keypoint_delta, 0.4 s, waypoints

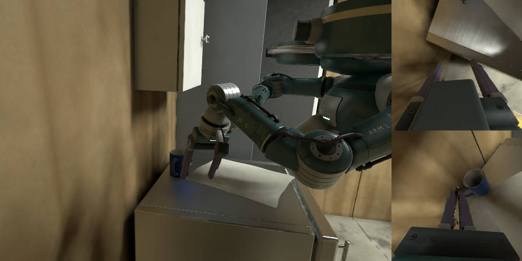R 0 244 879, -77 54 35, 64 64 43, 8. L 16 269 620, -20 92 34, 95 9 31, 66. Camera 422, 1 24 97, 100 -4 0

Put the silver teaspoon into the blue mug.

R483493538488467506473447512 L500500500
